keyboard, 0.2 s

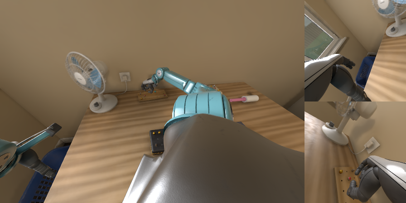R -39 484 653, -5 100 2, -83 -6 56, 10, tips 17 29 106, 18 65 108, 6 44 74. L -335 336 100, 0 100 0, 93 0 -38, 96, tips 15 12 123, 21 -106 124, 4 -106 125. Base. Head -68 42. Camera 561, 0 67 75, 100 0 0

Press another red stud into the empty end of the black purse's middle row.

R> a10 f19 w16 e8
